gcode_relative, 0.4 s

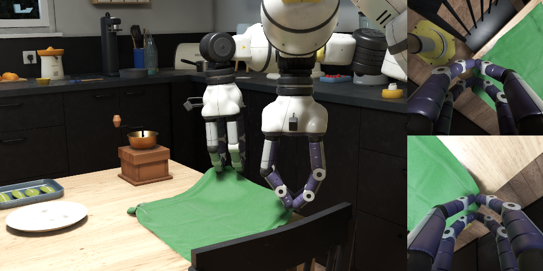R 823 -81 834, -8 -3 -100, 33 -94 0, 0, tips 29 -11 236, 29 13 235, -29 11 236, -29 -9 236. L 554 102 834, -4 10 -99, 94 33 0, 0, tips 29 8 236, 29 -11 237, -29 -12 235, -29 8 234. Camera 131 1174 1232, 51 -83 -21, -85 -52 -2

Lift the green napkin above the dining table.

T1 G91 G1 X0.6 Y0.6 Z85.7 A0.2 B0.1 C-2.4 S0.0
T1 M100 (thumb) 0.0 1.7 -0.8
T1 M100 (index) 0.0 -0.9 -1.8
T1 M100 (middle) 0.0 -1.7 -0.8
T1 M100 (ring) 0.0 1.5 -1.5
T2 G91 G1 X7.6 Y9.0 Z85.7 A0.3 B-0.2 C-2.0 S0.0
